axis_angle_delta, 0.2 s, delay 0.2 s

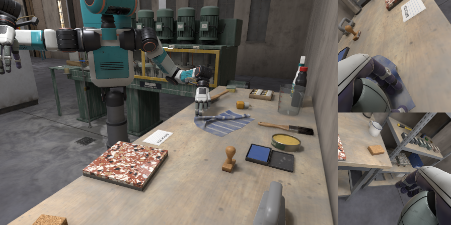R 379 -331 299, 0 0 -100, 100 0 0, 93, tips 15 -10 122, 21 103 119, 4 105 123, -13 105 119, -28 101 98. L 265 404 17, 0 0 -100, -92 39 0, 26, tips 15 -27 121, 24 -68 123, 7 -69 123, -9 -32 78, -18 -32 70. Camera 1238 -27 411, -90 25 -34, 27 96 0

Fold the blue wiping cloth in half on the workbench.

right position: 0.0 0.0 0.0
left position: 0.5 -0.2 -0.4; rotation: 0.43 -0.72 0.55 0.1; gripper: 1.4; thumb: 0.0 -0.6 0.1; index: 0.0 0.8 -0.1; middle: 0.0 0.7 0.0; ring: 0.0 0.0 0.0; little: 0.0 0.0 0.1
